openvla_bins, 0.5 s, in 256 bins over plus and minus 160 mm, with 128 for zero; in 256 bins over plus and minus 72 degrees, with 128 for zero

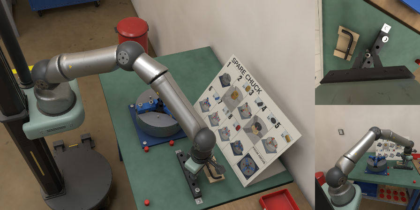R 144 251 1211, -1 63 78, -67 57 -47, 28. Base. Camera 1140, 1 -63 -78

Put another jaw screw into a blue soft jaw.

128 128 128 128 128 128 1 128 128 128
